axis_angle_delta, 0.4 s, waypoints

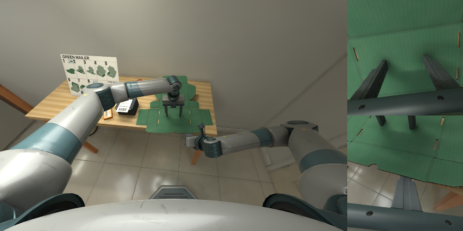R 481 -74 817, 61 34 -71, 22 -94 -26, 0. L 627 0 835, 0 0 -100, 0 -100 0, 80. Base. Head 0 52. Camera 130 -1 1468, 61 0 -79, 0 -100 0

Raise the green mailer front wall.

right position: 1.9 0.0 3.6; rotation: 0.05 -1.00 -0.06 0.2
left position: -0.1 0.0 -0.4; rotation: 0.68 0.36 -0.64 0.2; gripper: 8.0
base: 0.0 0.0 0.0
head: -0.1 0.0
